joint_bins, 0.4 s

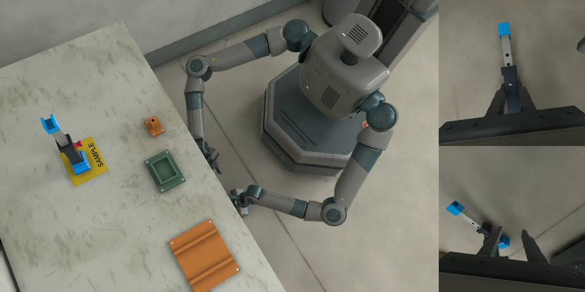R joints 71 30 -95 83 -84 61 -60, 611 -78 130, -12 38 -92, -95 -31 0, 55. L joints 48 24 -77 85 38 -59 35, 665 57 28, 38 -22 -90, -49 -87 1, 30. Torso joints 83. Base. Camera 1059 330 1914, -29 -27 -92, -77 64 6

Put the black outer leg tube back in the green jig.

128 128 128 128 128 128 128 109 129 130 126 131 130 130 122 39 128 128 128 128
